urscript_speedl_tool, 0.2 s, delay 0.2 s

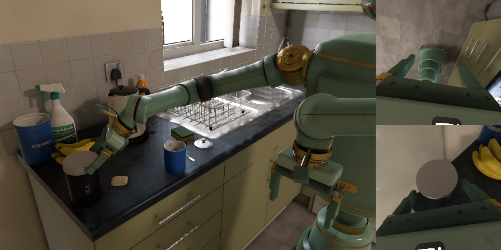R -287 461 743, -69 71 -15, -21 0 98, 110. L 236 418 479, 0 100 0, -71 0 70, 110. Camera 592, 0 43 90, 100 0 0

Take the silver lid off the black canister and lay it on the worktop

speedl(in_tool([0.026, 0.002, 0.038, 0.00, 0.00, 0.00]), a=5) # right
rq_move(0) # right
speedl(in_tool([0.000, 0.000, 0.000, 0.00, 0.00, 0.00]), a=5) # left
rq_move(0) # left
